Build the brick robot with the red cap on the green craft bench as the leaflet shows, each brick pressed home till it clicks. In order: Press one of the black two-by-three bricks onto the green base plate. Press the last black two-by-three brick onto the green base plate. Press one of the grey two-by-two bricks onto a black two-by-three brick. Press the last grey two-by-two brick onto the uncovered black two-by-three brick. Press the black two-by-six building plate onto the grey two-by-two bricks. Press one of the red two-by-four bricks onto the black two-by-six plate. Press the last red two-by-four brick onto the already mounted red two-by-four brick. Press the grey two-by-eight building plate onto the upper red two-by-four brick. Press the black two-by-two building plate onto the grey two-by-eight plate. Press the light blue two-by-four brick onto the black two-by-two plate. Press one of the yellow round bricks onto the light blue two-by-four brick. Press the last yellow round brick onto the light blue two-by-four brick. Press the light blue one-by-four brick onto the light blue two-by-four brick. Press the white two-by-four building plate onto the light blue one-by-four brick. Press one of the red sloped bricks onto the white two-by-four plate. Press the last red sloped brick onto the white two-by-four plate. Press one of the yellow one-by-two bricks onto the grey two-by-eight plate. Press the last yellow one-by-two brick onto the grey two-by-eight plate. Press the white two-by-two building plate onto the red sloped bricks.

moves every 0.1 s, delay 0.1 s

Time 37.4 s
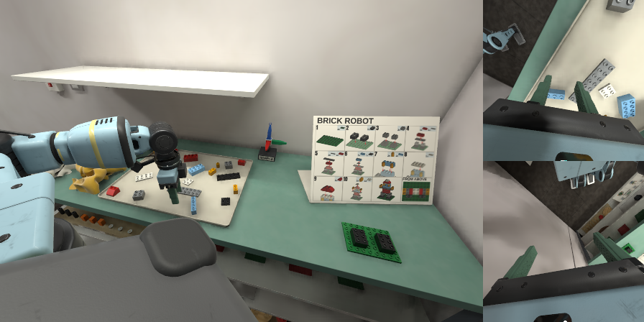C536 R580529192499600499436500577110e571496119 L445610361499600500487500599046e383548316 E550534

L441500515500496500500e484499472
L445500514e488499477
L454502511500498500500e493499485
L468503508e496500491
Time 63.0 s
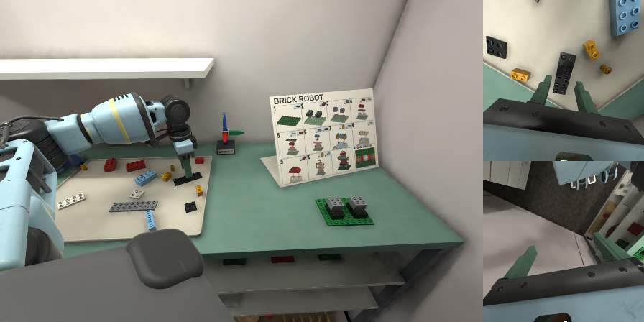C535 R577528191500600499434501575110e580501120 L454596377500600499453501588046e394546329 E548534

hold
hold
L501508499500499500500
L501516499
L500517499
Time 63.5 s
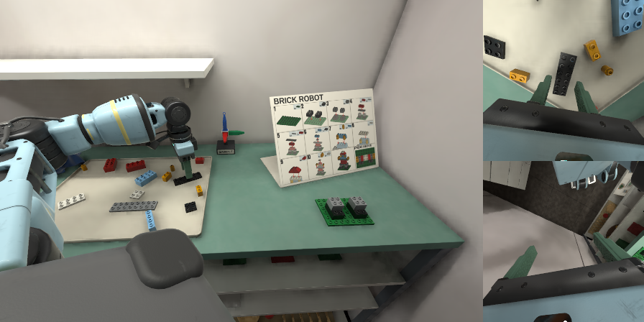C535 R577528191500600499434501575110e580501120 L454600377500600499452500588046e394546329 E548534

L500513500
L500509499
L500505500500500500460
L500502500500500500460
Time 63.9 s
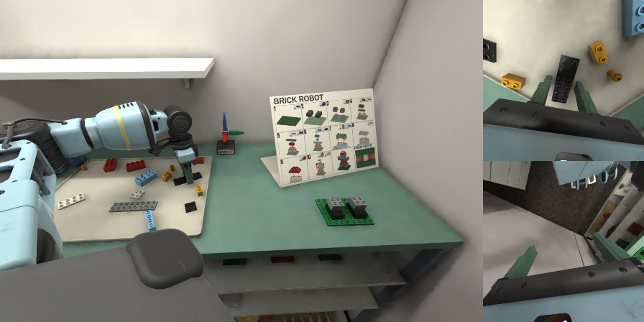C535 R577528191500600499434501575110e580501120 L454604377500600500452500588046e394546329 E548534

L500500500500500500460
L500500500500500500468
L500498500
L500488500
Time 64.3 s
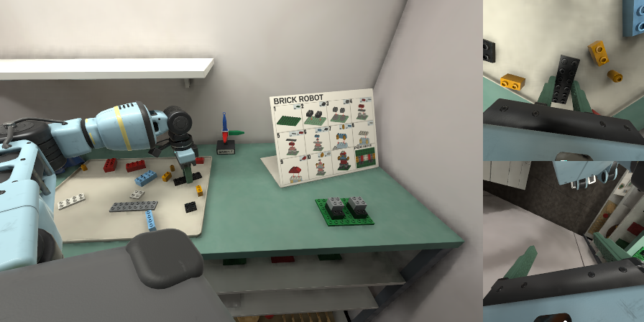C535 R577528191500600499434501575110e580501120 L454604377500600500452500588031e394546329 E548534

L504478499
L523479494500501500500
L544486488500502500500
L557494485500504500500
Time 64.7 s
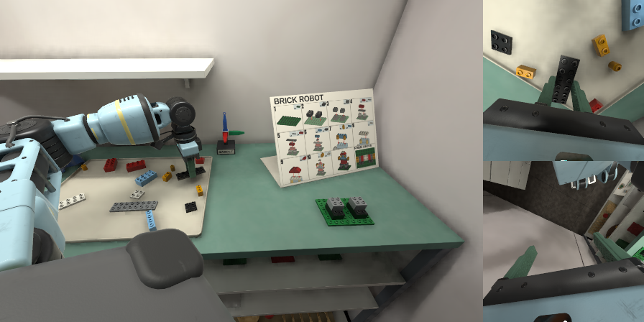C535 R577528191500600499434501575110e580501120 L461596375500600500453500588031e396546330 E548534

L561498484500506500500e538502525
L561500483500507500500e543499524
L561500483501507500500
L562500482500508500500
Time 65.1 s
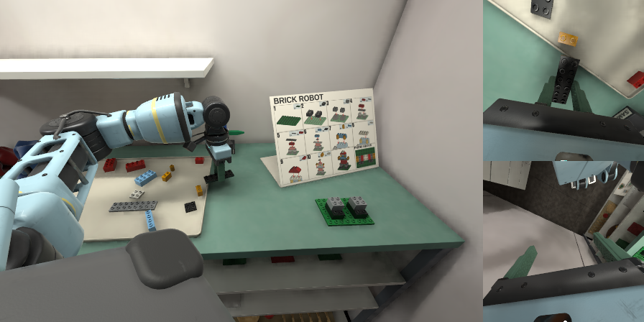C535 R577527191500600499434501575110e580501120 L487595367500600500461500592031e412546340 E548534

L563500483500508499500
L563501483500509499500
L561500483500509500500e555498508
L561498482500509500500e557496504
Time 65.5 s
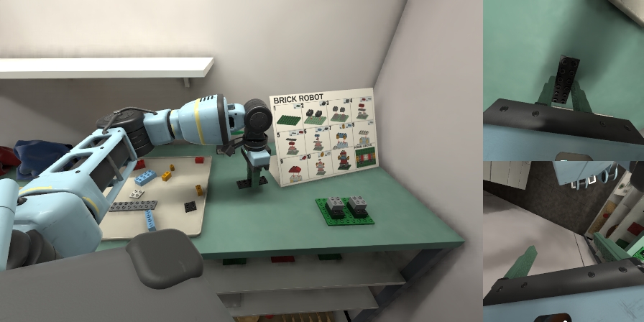C535 R577527191500600499434501575110e580501120 L514595360500600500473500596031e435547347 E548534

L562495482500509499500e558495500
L561494481500508499500
L561491481501508499500
L560491481501507500500
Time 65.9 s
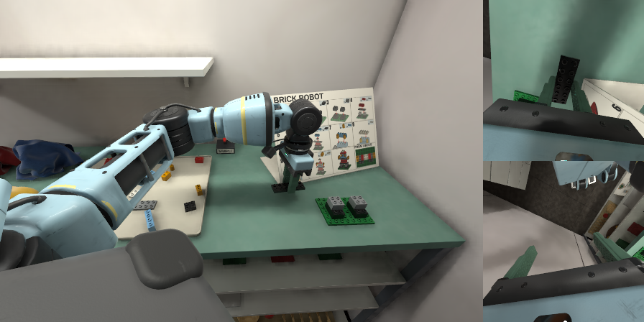C535 R577527191500600499434501575110e580501120 L543592351500600500487500599031e467545346 E548534

L560491481500506500500
L557492482500506499500
L550495484501505499500e550493474
L539498488e540493476
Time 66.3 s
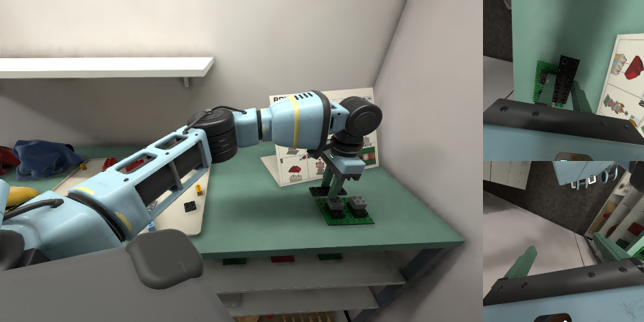C535 R577527191500600499434501575110e580501120 L565589343500600499494501600031e486544339 E548534

L528501491
L516505496
L507507499
hold
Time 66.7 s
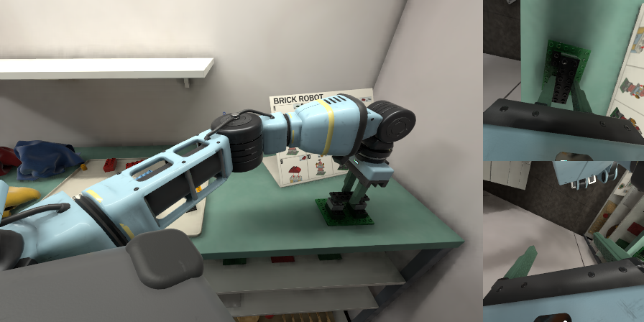C535 R577528191500600499434501575110e580501120 L576591340500600500495500600031e500543330 E548534

hold
L500500500
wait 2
L499502500
L499503500
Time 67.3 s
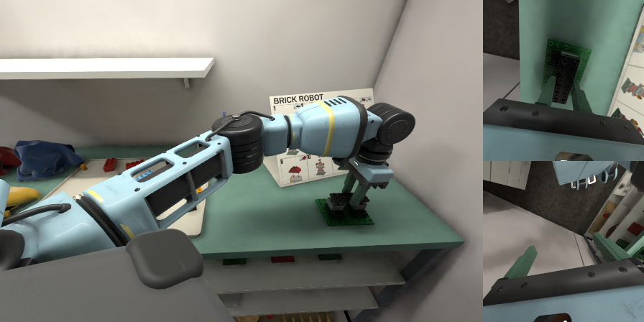C535 R577528191500600499434501575110e580501120 L576591340500600500495500600031e500543330 E548534

L500503500
L500503500
L500504500
L500504500
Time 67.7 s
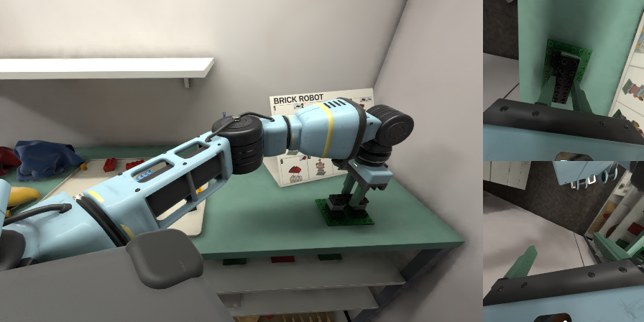C535 R577528191500600499434501575110e580501120 L576592340500600500496500600031e500544330 E548534

L500509500
L500513500
L500514500
L500513500
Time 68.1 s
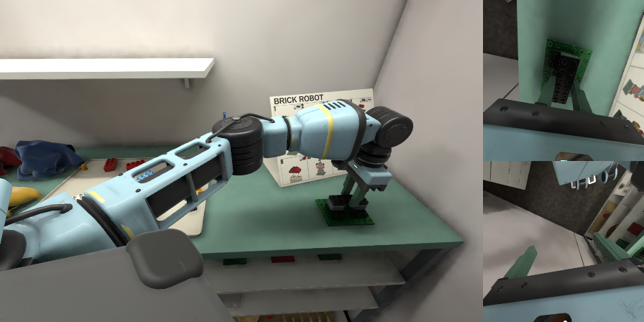C535 R577528191500600499434501575110e581501121 L576593340500600501496499600031e500545331 E548534

L500506500
L500502500
L500501500
hold
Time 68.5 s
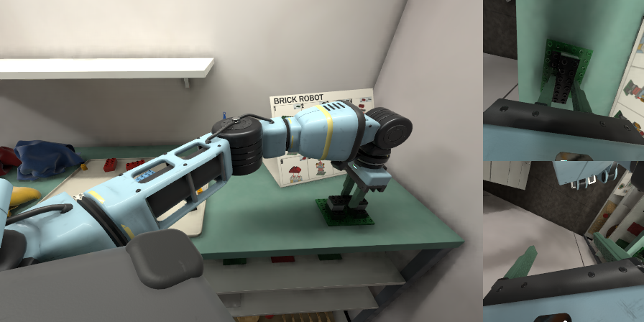C535 R577528191500600499434501575110e580501120 L576593340500600501496499600031e500545330 E548534

hold
L499500500499500500515
L499500500499500500509
L500500500
hold
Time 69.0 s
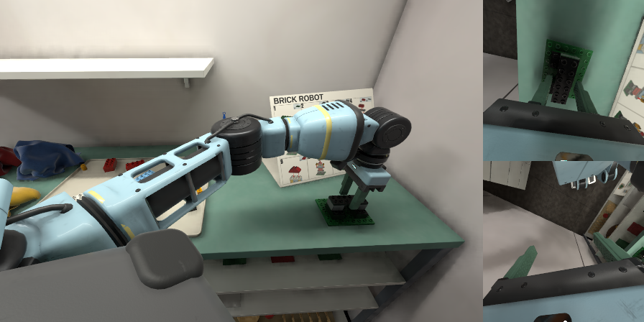C535 R577528191500600499434501575110e580501120 L576593340501600500495500600042e499545331 E548534

L497495500
L491486502
L476485507500498500500
L456495513500495500500e455497528
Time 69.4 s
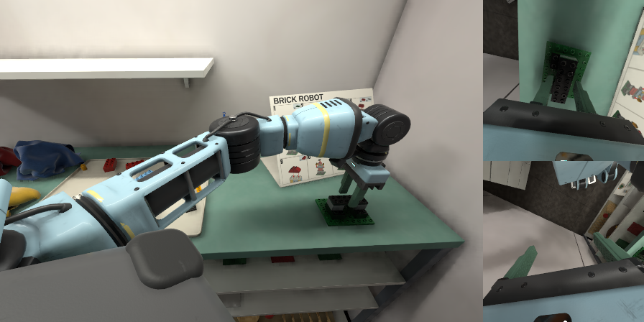C535 R577528191500600499434501575110e580501120 L574591340500600500495500600040e497544332 E548534

L441505517500491501506
L435508518500488501500
L435509517499486500500
L434509517499484500500e434505515
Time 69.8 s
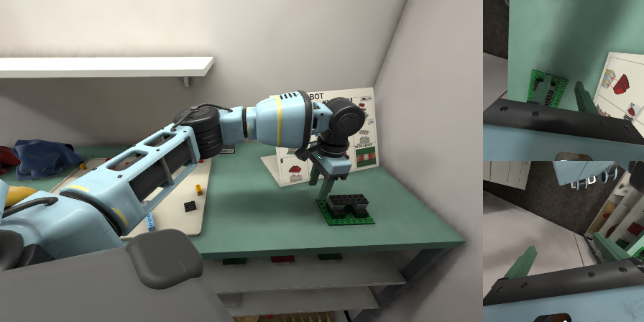C535 R577527191500600499434501575110e580501120 L548591348500600501481499598046e468545346 E548534

L433508517499482501500e434503509
L434506518500481501500e437502504
L435505518500480501500e439503499
L435500518500479500500e438501493
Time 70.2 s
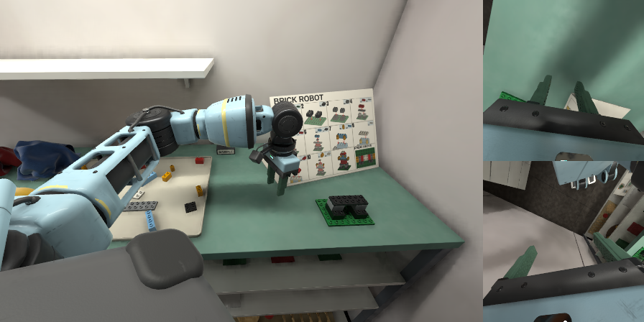C535 R577527191500600499434501575110e580501120 L520594355500600500456500590046e440546348 E548534

L434499518500478500500e439500488
L434501518499478501500e442500484
L435501517499477501500e447500481
L436500517500477501500
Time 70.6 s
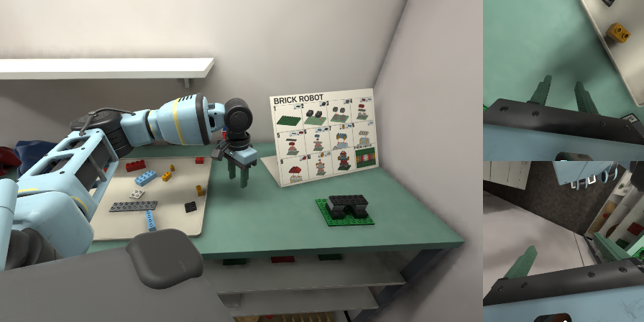C535 R577528191500600499434501575110e580501120 L495595362500600500432500573046e421547344 E548534

L436500517500477501500
L435500518500477500500
L435499519500477500500
L435500518500477501500
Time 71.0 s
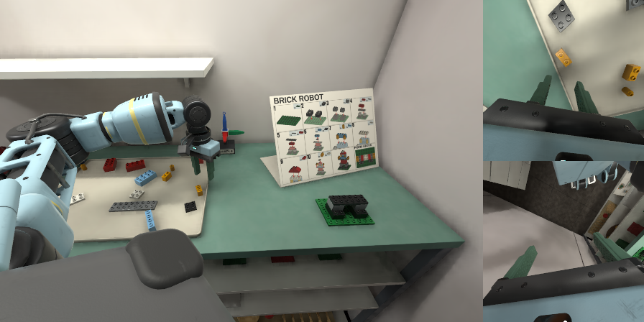C535 R577528191500600499434501575110e580501120 L467594370501600500411501546046e400546333 E548534

L435500518500478501500
L435499518500478501500e475501476
L435499518500479501500e480504479
L435500518501480500500
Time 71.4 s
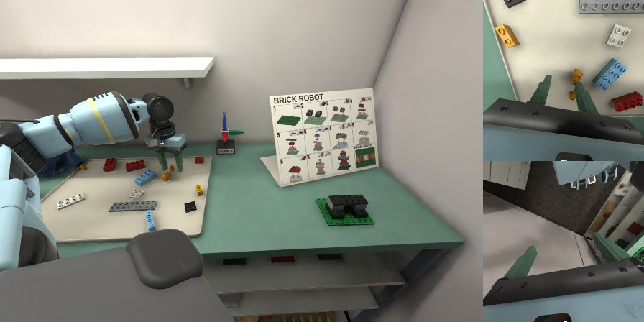C535 R577527191500600499434501575110e580501120 L439594378500600499401500514046e387546322 E548534

L435501518501481500500
L436500518500482501500
L435499518500484501500
L436500518500486501500
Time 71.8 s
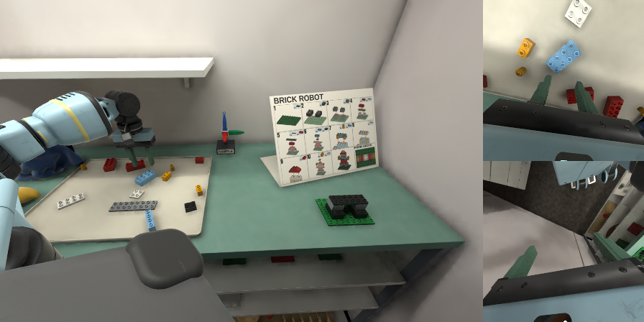C535 R577527191500600499434501575110e580501120 L411594386501600500401500484046e381546315 E548534

L438500517501488501500e502502503
L442500517501490501500
L453501514500494501500
L468504510500498501500
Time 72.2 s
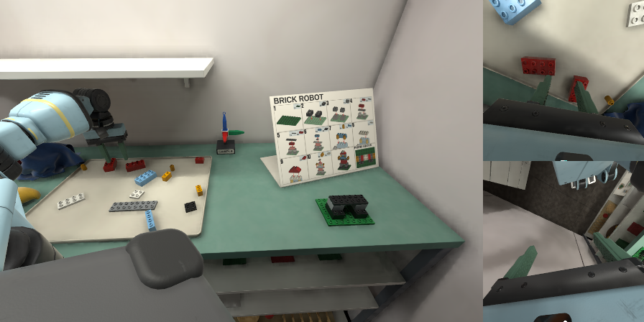C535 R577528191500600499434501575110e580501120 L384595393501600500406500466046e382546316 E548534

L483504507
L494502503
hold
hold
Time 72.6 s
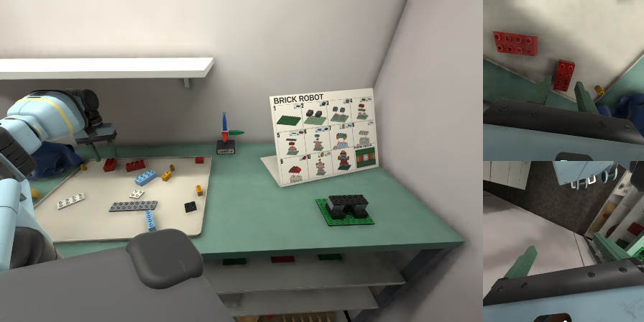C535 R577528191500600499434501575110e580501120 L375596396500600499407500464046e385546320 E548534

hold
hold
L501507500
L501514500
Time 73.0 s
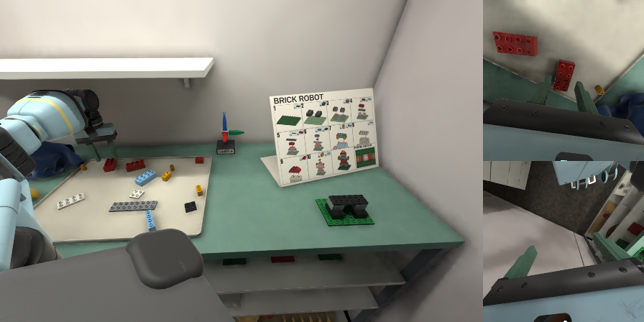C535 R577528191500600499434501575110e580501120 L375597396500600500407500464046e385546319 E548534

L500515500
L500512500
L500507499
L501504500500500499460
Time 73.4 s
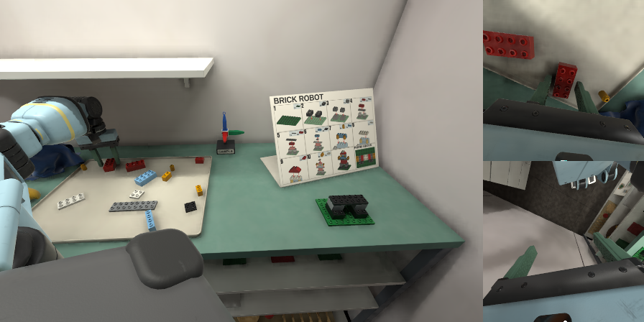C535 R577528191500600499434501575110e580501120 L375602396500600500407499464046e385546319 E548534

L500501500500500500460
L500500500500500500464
hold
L500498500
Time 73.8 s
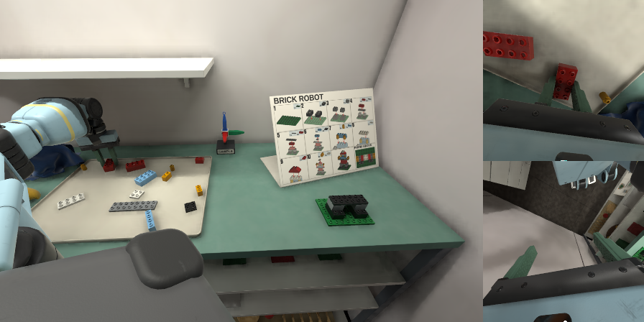C535 R577528191500600499434501575110e580501120 L375602396500600500407500464031e385546319 E548534

L500488500
L504479499500501500500
L523480494500502500500
L543486489500504500500e490502487
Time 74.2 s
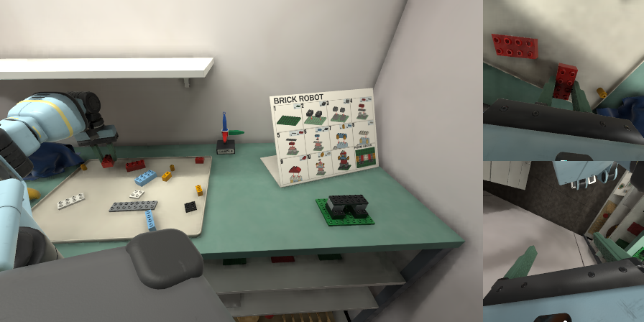C535 R577528191500600499434501575110e580501120 L379596395500600500406500466031e383545318 E548534

L555492485500508500500
L560498483500511500500
L563501482499513499500
L563501482499515499500
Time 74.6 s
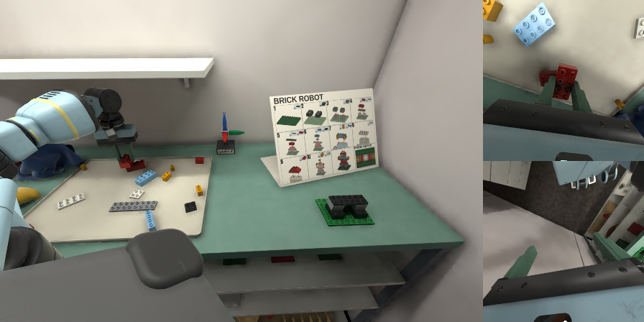C535 R577528191500600499434501575110e580501120 L404594388499600500402499480031e381546314 E548534

L562501483499516499500
L563501483499517499500e509503512
L563500483499518499500e513504516
L563500483500519499500
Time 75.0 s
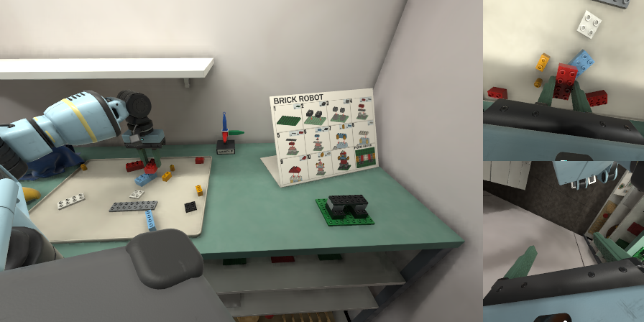C535 R577528191500600499434501575110e580501120 L427594381500600500400500502031e383546317 E548534

L561501483500520500500
L562501483499521500500
L562500483499521499500
L561500484500521499500
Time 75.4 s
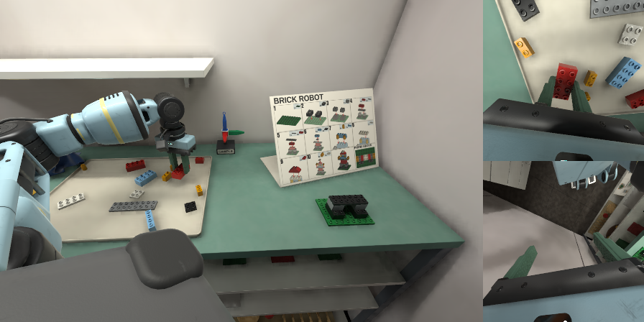C535 R577528191500600499434501575110e580501120 L454594374499600500405499532031e391546326 E548534

L561500483500522499500
L561500483500522500500
L562500484500521500500
L562501484499521500500e548498523
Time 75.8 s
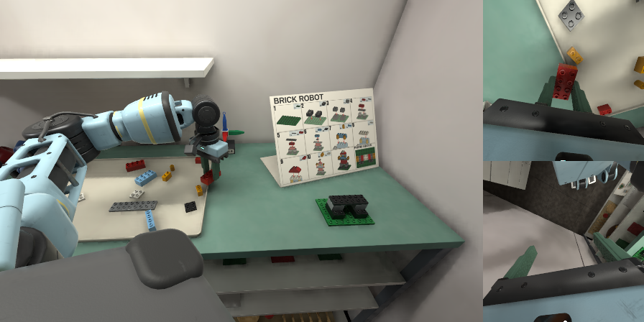C535 R577528191500600499434501575110e580501120 L481594366500600500420500560031e407547337 E548534

L561501483499521499500
L562499483500521499500
L562500483500521499500
L562500484500520500500
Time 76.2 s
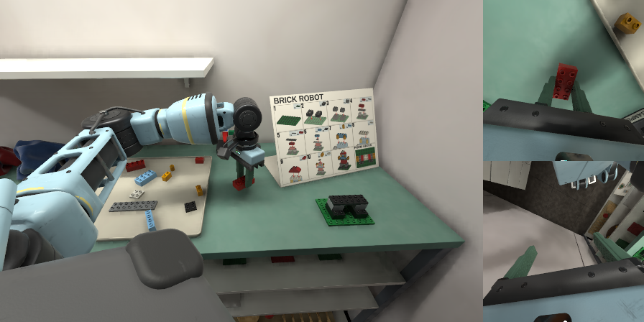C535 R577527191500600499434501575110e580501120 L511594358500600499446500584031e435547347 E548534

L561498484500519500500e557497504
L561495483500518499500e559494500
L561491483501517499500e559494495
L561489484501516499500e560494490
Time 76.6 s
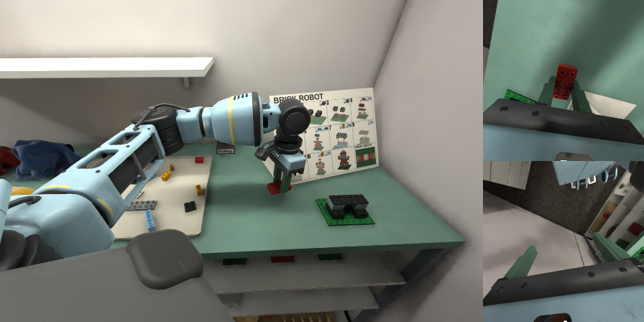C535 R577527191500600499434501575110e580501120 L534591351499600499468501595031e454545348 E548534

L561487484500515499500e561492484
L560490484500514500500e560493479
L557490485500511499500e556493476
L549493487501508499500e548495475
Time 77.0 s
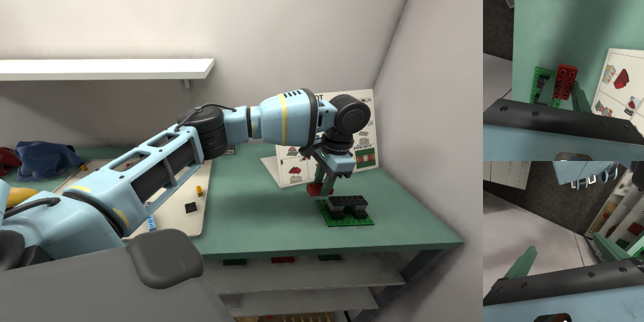C535 R577528191500600499434501575110e580501120 L560587344499600499490501599031e481543341 E548534

L539495490501505499500e538495476
L528500493
L516505497
L507508499
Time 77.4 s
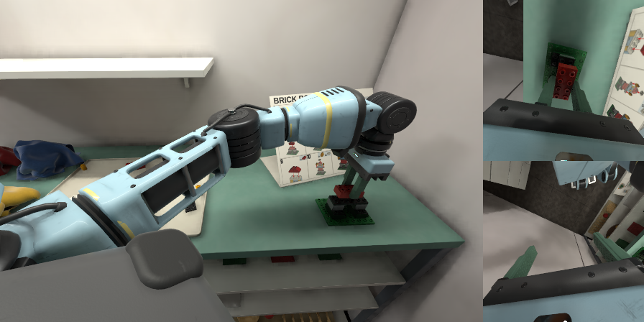C535 R577527191500600499434501575110e580501120 L575586340500600500496500600031e498541331 E548534

L502505500
hold
hold
hold
hold
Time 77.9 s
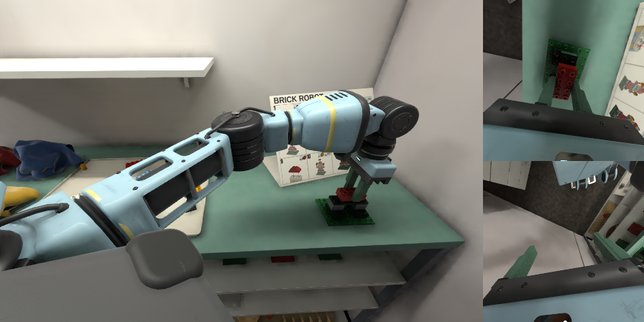C535 R577527191500600499434501575110e580501120 L576588340500600500496500600031e500542330 E548534

L500501500
L500503500
L500504500
L500503500
L500503500
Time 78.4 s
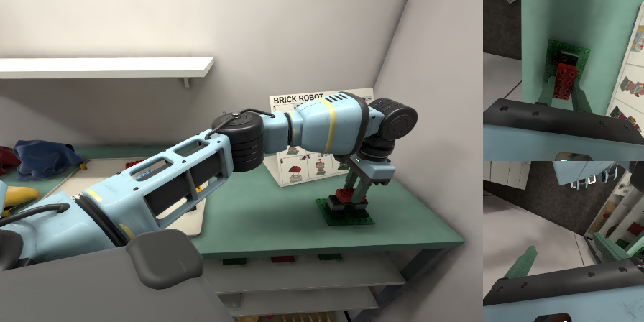C535 R577527191500600499434501575110e580501120 L576589340500600500496500600031e500542330 E548534

L500504500
L500508500
L500513500
L500514500
L500513500
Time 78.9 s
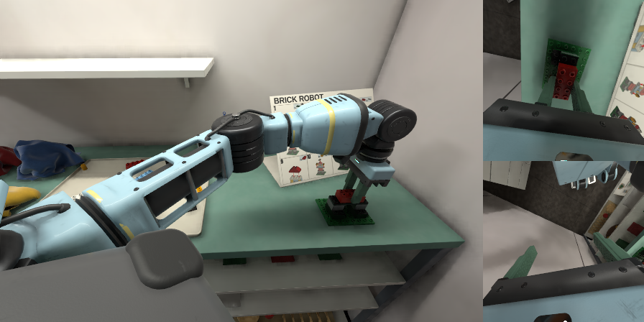C535 R577527191500600499434501575110e580501121 L576590340501600501496499600031e500543330 E548534

L500506500
L500501500
L500500500
hold
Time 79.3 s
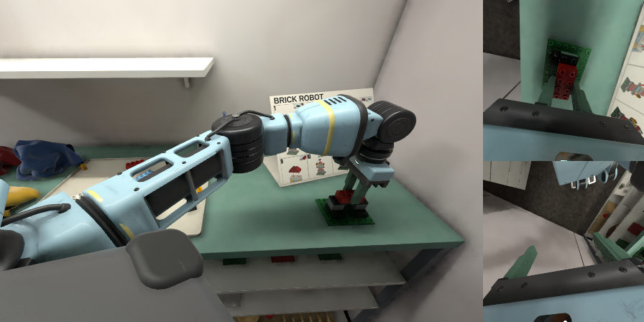C535 R577527191500600499434501575110e580501120 L576590340500600500496500600031e500543330 E548534

hold
L500500500500500500514
L500500500500500500509
hold
hold
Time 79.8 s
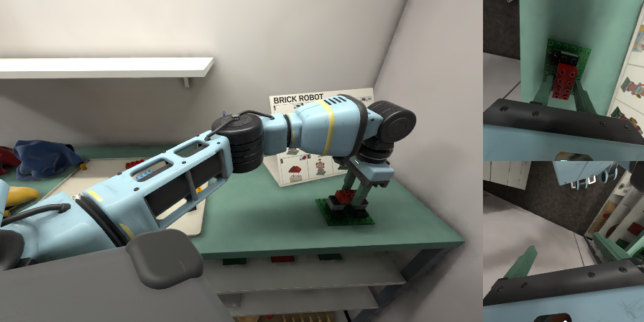C535 R577527191500600499434501575110e580501120 L576590340501600500496500600044e500543330 E548534

L499494500
L497483501
L484481505
L462491512500499501500e461497525
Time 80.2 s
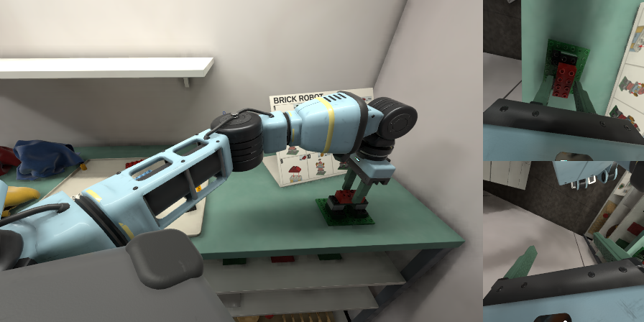C535 R577527191500600499434501575110e580501120 L576587340501600500496500600040e499542330 E548534

L445504518499498501506e445502532
L438511521499497500500e437508531
L438514520499496500500e437510525
L439518518499496501500e440510518
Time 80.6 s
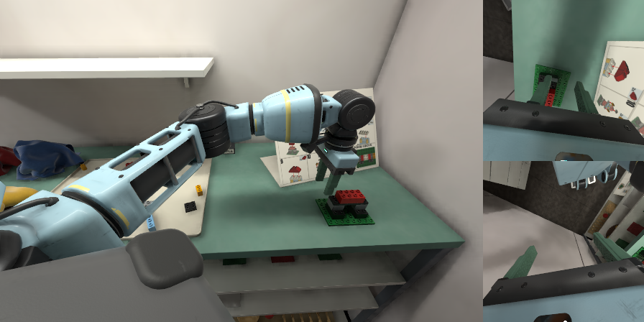C535 R577527191500600499434501575110e580501120 L552587348501600500492500600046e472543344 E548534

L440515519500496501500
L439513519500495500500
L438510519499495500500
L437505519499495501500
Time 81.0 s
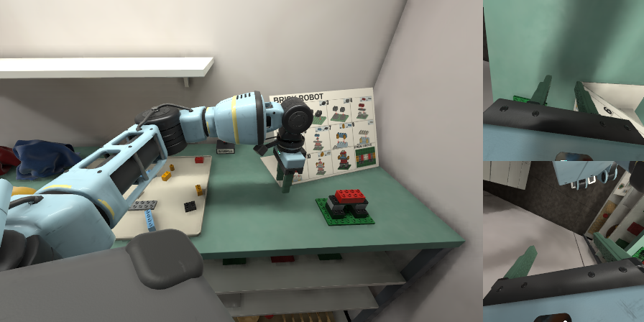C535 R577527191500600499434501575110e580501120 L526593356501600500485500599046e446547348 E548534

L437502518500494501500e442499493
L438501518500494501500e443497489
L438500518500494500500
L438500518499494501500
